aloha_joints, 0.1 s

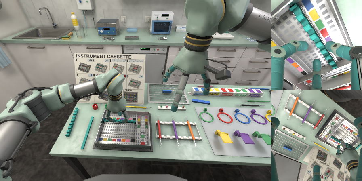R joints 107 36 -78 109 -119 135 118, 426 -154 294, 0 0 -100, 0 100 0, 142, tips 0 -82 147, 71 41 147, -71 41 147. L joints 76 24 -80 95 -141 116 27, 506 85 43, 0 -1 -100, 100 -7 0, 39, tips 0 28 146, 24 -14 146, -24 -14 147. Torso joints 405. Base. Head 0 40. Camera 112 -1 565, 76 0 -65, 0 -100 0
[1.321, 0.416, -1.400, 1.656, -2.461, 2.019, 0.466, 0.28, 0.000, 0.028, 0.146, 0.024, -0.014, 0.146, -0.024, -0.014, 0.147, 1.876, 0.624, -1.353, 1.906, -2.070, 2.348, 2.059, 1.00, 0.000, -0.082, 0.147, 0.071, 0.041, 0.147, -0.071, 0.041, 0.147, 0.405, 0.000, 0.000, 0.000, -0.001, 0.700]

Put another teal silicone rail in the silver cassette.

[1.402, 0.458, -1.413, 1.694, -2.404, 2.051, 0.358, 0.28, 0.000, 0.028, 0.146, 0.023, -0.013, 0.146, -0.025, -0.014, 0.147, 1.876, 0.624, -1.353, 1.906, -2.070, 2.348, 2.060, 1.00, 0.000, -0.082, 0.147, 0.071, 0.041, 0.147, -0.071, 0.041, 0.147, 0.405, 0.000, 0.000, 0.000, -0.001, 0.700]
